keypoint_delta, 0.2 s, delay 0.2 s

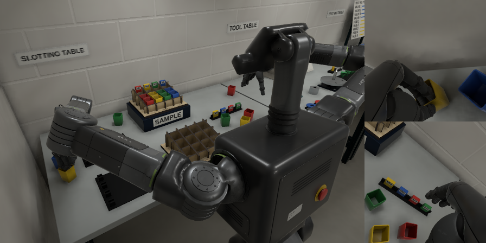R 319 430 974, 0 100 0, -54 0 84, 96, tips 15 -12 123, 21 106 124, 4 106 125, -13 107 122, -28 104 102. L -424 579 635, 0 100 0, 40 0 92, 1, tips 15 -37 125, 24 -52 126, 6 -53 126, -9 -40 66, -22 -39 59. Base. Camera 634, -1 53 85, 100 1 0

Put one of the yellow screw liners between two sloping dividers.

R500500500500500500500500500 L502467500498500496501500505t502485494i498506497m500506496r500500495l501499497 B500500500
